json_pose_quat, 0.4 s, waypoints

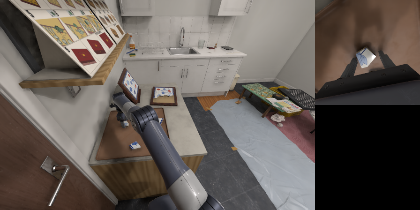R 635 330 842, 0 -1 -100, 98 -17 0, 67. Base. Camera 27 147 1492, 77 -7 -63, -10 -100 0
{"arm": {"position": [0.635, 0.330, 0.842], "rotation": [0.002, 0.766, 0.642, -0.002], "gripper": 0.067}, "base": [0.000, 0.000, 0.000]}

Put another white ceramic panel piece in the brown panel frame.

{"arm": {"gripper": 0.040}}
